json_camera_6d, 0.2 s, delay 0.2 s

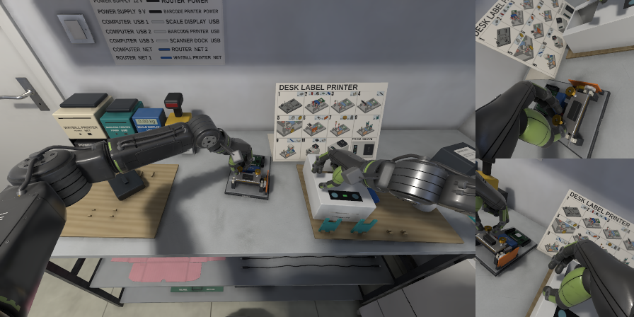R 229 52 541, -26 52 81, -8 -85 52, 29, tips 15 25 125, 23 69 125, 6 69 125, -10 40 66, -22 39 59. L 8 33 648, 2 72 70, -74 48 -47, 19, tips 17 -30 124, 24 -62 124, 6 -65 125, -10 -41 57, -22 -41 51. Base. Head 0 43. Camera 1382, 0 -72 -69
{"right": {"position": [0.229, 0.052, 0.541], "rotation": [-0.962, -0.075, -0.262, -0.076, -0.849, 0.522], "gripper": 0.029, "thumb": [0.015, 0.025, 0.125], "index": [0.023, 0.069, 0.125], "middle": [0.006, 0.069, 0.125], "ring": [-0.010, 0.040, 0.066], "little": [-0.022, 0.039, 0.059]}, "left": {"position": [0.008, 0.033, 0.648], "rotation": [0.670, 0.510, -0.540, -0.742, 0.477, -0.470], "gripper": 0.019, "thumb": [0.017, -0.030, 0.124], "index": [0.024, -0.062, 0.124], "middle": [0.006, -0.065, 0.125], "ring": [-0.010, -0.041, 0.057], "little": [-0.022, -0.041, 0.051]}, "base": [0.000, 0.000, 0.000], "head": [0.000, 0.758]}

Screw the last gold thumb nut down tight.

{"right": {"position": [0.230, 0.052, 0.541], "rotation": [-0.962, -0.075, -0.261, -0.076, -0.849, 0.523], "gripper": 0.029, "thumb": [0.015, 0.025, 0.125], "index": [0.023, 0.069, 0.125], "middle": [0.006, 0.068, 0.125], "ring": [-0.010, 0.040, 0.066], "little": [-0.021, 0.039, 0.060]}, "left": {"position": [0.009, 0.032, 0.649], "rotation": [0.995, 0.069, -0.075, -0.102, 0.701, -0.706], "gripper": 0.020, "thumb": [0.017, -0.029, 0.124], "index": [0.024, -0.063, 0.124], "middle": [0.006, -0.065, 0.125], "ring": [-0.010, -0.041, 0.059], "little": [-0.022, -0.041, 0.052]}, "base": [0.000, 0.000, 0.000], "head": [0.000, 0.758]}
